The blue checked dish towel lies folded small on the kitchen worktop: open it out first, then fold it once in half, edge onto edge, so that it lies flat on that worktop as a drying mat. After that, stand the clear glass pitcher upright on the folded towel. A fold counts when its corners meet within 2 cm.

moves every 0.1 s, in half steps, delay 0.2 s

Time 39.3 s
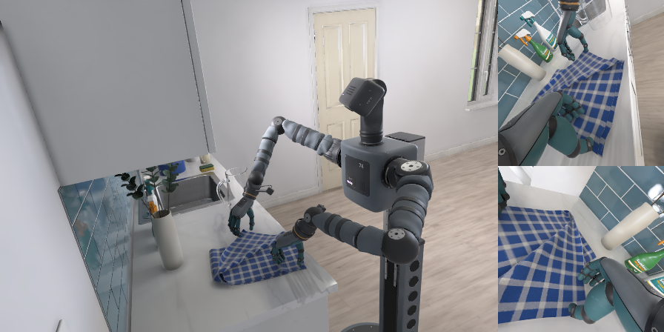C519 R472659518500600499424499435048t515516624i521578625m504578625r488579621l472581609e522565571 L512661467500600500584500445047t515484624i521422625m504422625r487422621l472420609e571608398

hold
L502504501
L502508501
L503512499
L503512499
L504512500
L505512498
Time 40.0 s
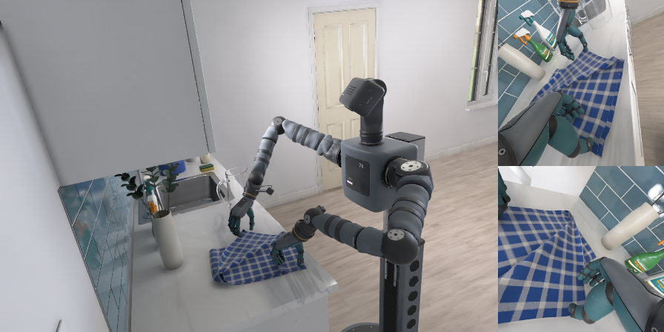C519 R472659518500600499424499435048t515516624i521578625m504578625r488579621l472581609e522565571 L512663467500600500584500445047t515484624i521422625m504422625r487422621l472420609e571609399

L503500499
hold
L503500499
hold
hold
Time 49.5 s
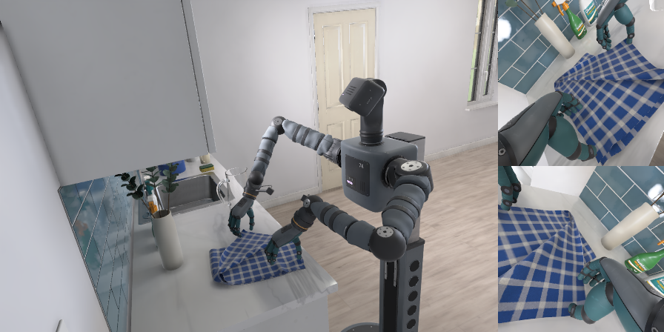C519 R472659518500600499424499435048t515516624i521578625m504578625r488579621l472581609e522565571 L507656464500600500600500492074t515498624i521409625m503408625r487408622l473410609e566609402

L498502495500478500500
L498502495500480500500
L498502495500484500500
L500508496500488500500
L502514496498492499500
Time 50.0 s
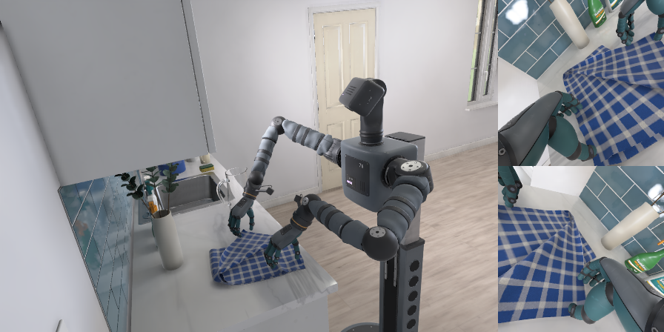C519 R472659518500600499424499435048t515516624i521578625m504578625r488579621l472581609e522565571 L506657463500600500599500513074t515498624i521409625m503408625r487408622l473410609e563610405

L503518499
L504516500
L503510499
hold
hold
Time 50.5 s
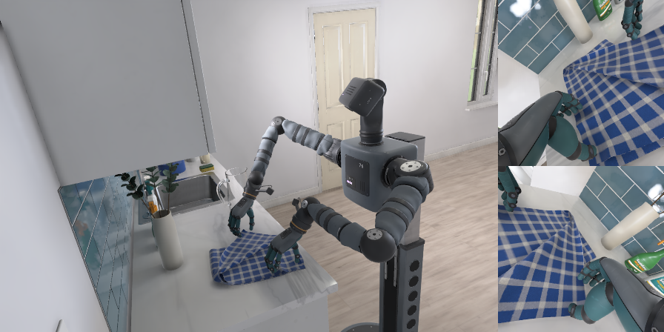C519 R472659518500600499424499435048t515516624i521578625m504578625r488579621l472581609e522565571 L506660463501600500598499518074t515498624i521409625m503408625r487408622l473410609e563612407

hold
L504502500
L504506500
L503510499
L503512499
L503510499
L503510499
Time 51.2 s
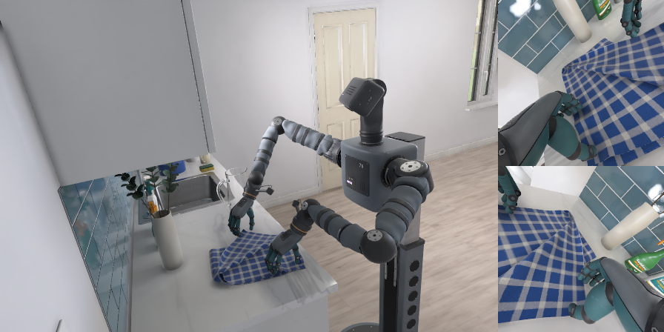C519 R472659518500600499424499435048t515516624i521578625m504578625r488579621l472581609e522565571 L506662463501600500598499518074t515498624i521409625m503408625r487408622l473410609e563613407

L503514499m501500500
L503498499500500500500
hold
hold
hold
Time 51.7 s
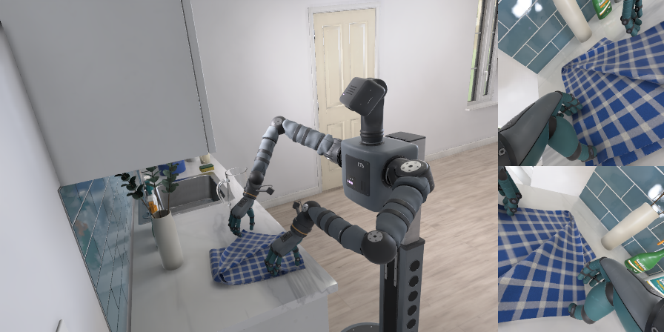C519 R472659518500600499424499435048t515516624i521578625m504578625r488579621l472581609e522565571 L506663463500600499598500518074t515498624i521409625m504409625r487408622l473410609e563614407

hold
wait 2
L504502497
L504504497
L504506500
Lm499500501
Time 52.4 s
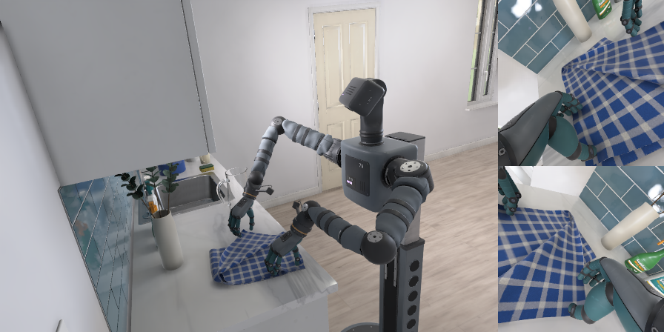C519 R472659518500600499424499435048t515516624i521578625m504578625r488579621l472581609e522565571 L506663462500600500598500518074t515498624i521409625m504408625r487408622l473410609e563614407

hold
L503506499501500498500
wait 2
L505506498t500497500i500504500m500503500r500502500l499502500
L507506499t500492500i500510500m500508500r500507500l499507500
L509504500t500488500i500513500m500512500r500511500l499510500
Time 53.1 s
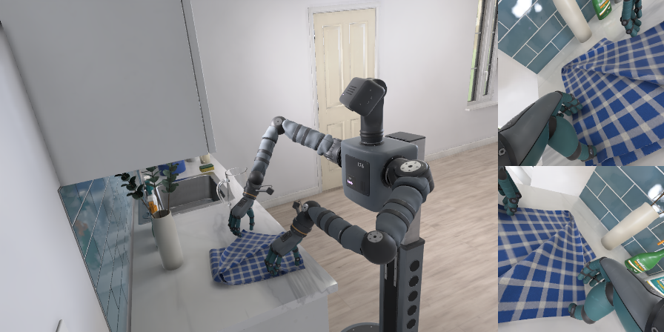C519 R472659518500600499424499435048t515516624i521578625m504578625r488579621l472581609e522565571 L506663463500600500598500518074t515498624i521409625m504409625r487408622l473410609e563614407

L512504499t500488500i500513500m500512500r500511500l500507499
L510504498t501489500i500512500m500512500r500512500l500508499
L510504498t500490500i500511500m500512500r500512500l500504500
L511504501t500490500i500505500m500510500r500506499l500505500
L511504501t500491500i500504500m500505500r500506499l500504500
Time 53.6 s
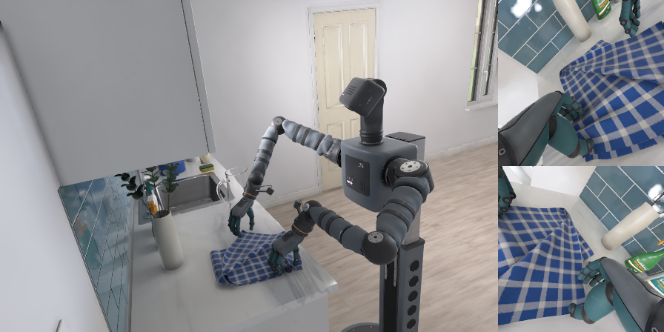C519 R472659518500600499424499435048t515516624i521578625m504578625r488579621l472581609e522565571 L507663463500600500598500518045t515485624i521426625m504423625r487423622l472424609e564614407

L509504500t500496500m500503500l500504500
L510502498t501496500
L510504498t501488497i500506498m500504499r500506500l500506500
L509504500t502477494i500512497m501507498
L511504501t502477493i500513497m501507498r500505500l500505500
